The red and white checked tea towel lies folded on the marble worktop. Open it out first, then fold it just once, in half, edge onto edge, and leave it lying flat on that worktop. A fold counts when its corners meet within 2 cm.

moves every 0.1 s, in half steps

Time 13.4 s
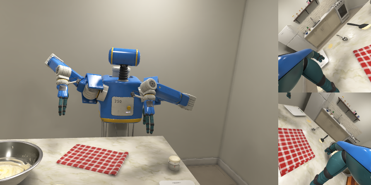C513 R401605562500600500519500402096t515488623i521606624m504606625e354553658 L517611539500600500481500598096t515512623i521394624m504394625e580591605

R503496504 L503498504
R503494504 L502494502
R502484502e499488496 L502484502e500488500
R500472502e499474496 L500472502e500474500
R501460504e500462498 L501460504e500462500
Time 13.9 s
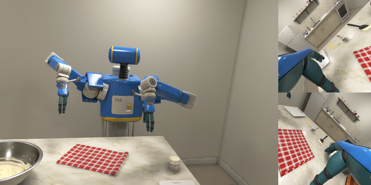C513 R401601562500600500519500402096t515488623i521606624m504606625e354550658 L517608539500600500481500598096t515512623i521394624m504394625e580588605

R501450504e500460498 L503450504e500458500
R503444504e497460496 L503446504e498456498
R503448504e497460496 L503448504e498456498
R502452502e499458496 L502452502e500456500
R500456502e500458498 L502456502e500458500
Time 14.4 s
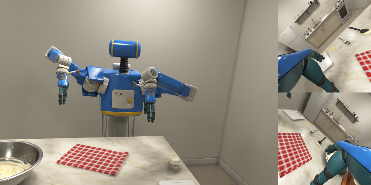C513 R401589562500600500519500402096t515488623i521606624m504606625e354540658 L518595539500600500481500598096t515512623i521394624m504394625e580576605

R500456502e500460498 L503458504e500460500
R503458504e500460498 L501458504e500462500
R503460504e499462496 L501460504e500462500
R503456504e497462496 L501458504e500462500
R503454504e497460496 L502456502e500460500
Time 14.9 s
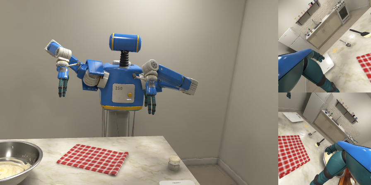C513 R401578562500600500519500402096t515488623i521606624m504606625e354529658 L517585539500600500481500598096t515512623i521394624m504394625e580566605

R503456504e499458496 L502456502e500458500
R501458504e499458496 L503458504e500460500
R500454502e499456496 L503454504e500458500
R502452502e499456496 L503452504e500456500
R503456504e499458496 L503454504e500458500
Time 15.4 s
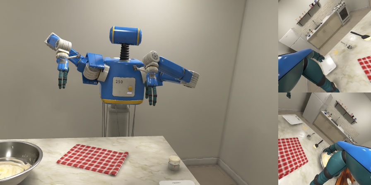C513 R401568562500600500519500402096t515488623i521606624m504606625e354518658 L517574539500600500481500598096t515512623i521394624m504394625e580555605

R503462504e500458498 L503462504e500462500
R503470504e500460498 L500472502e500468500
R501482504e499478496 L500484502
hold
L503498504
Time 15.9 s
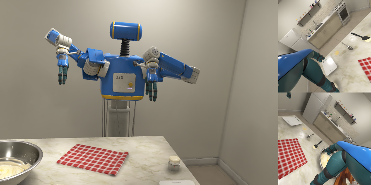C513 R401563562500600500519500402096t515488623i521606624m504606625e354510658 L517569539500600500481500598096t515512623i521394624m504394625e580548605

R502496502
hold
hold
B499498500
B496491501
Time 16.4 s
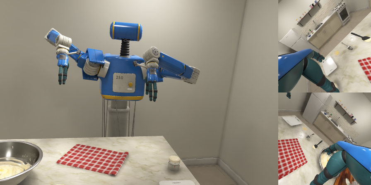C513 R401562562500600500519500402096t515488623i521606624m504606625e354511658 L517569539500600500481500598096t515512623i521394624m504394625e580548605

B492479503
B486465505
B482454507
B479448508
B478446508
